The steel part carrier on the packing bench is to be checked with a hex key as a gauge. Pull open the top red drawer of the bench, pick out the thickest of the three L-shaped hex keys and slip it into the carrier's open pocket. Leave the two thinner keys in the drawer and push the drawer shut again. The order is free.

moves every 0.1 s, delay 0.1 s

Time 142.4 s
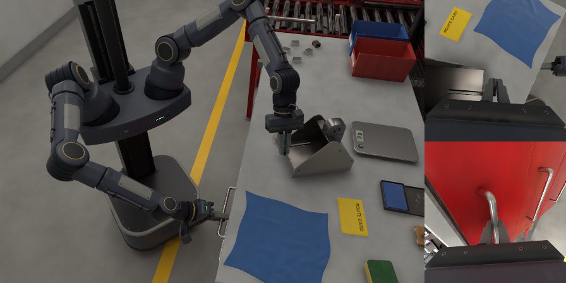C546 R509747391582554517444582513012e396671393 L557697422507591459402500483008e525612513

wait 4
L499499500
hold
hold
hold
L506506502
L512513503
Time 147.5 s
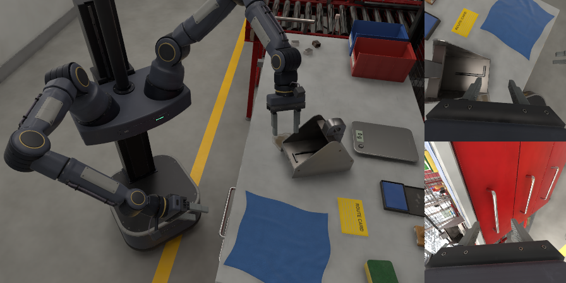C546 R488732387583554516444582513070e376656390 L557686433507591458401500483060e521605524

hold
hold
hold
hold
hold
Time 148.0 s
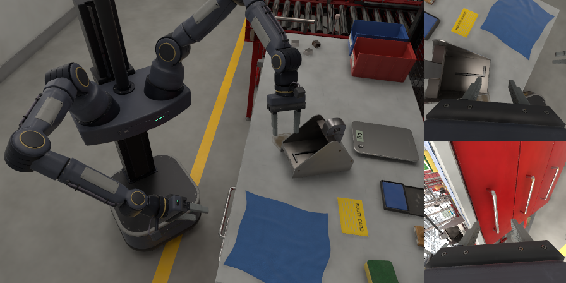C546 R488732387583554516444582513070e376656390 L557686433507591458401500483060e521605524

hold
hold
hold
hold
hold
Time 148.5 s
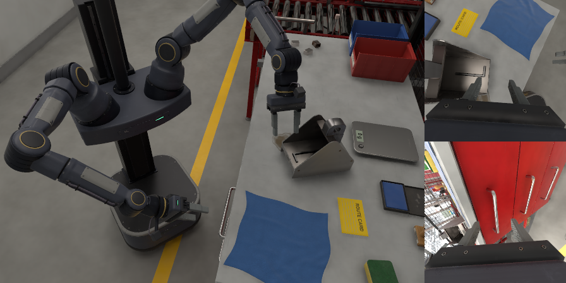C546 R488732387583554516444582513070e376656390 L557686433507591458401500483060e521605524

done
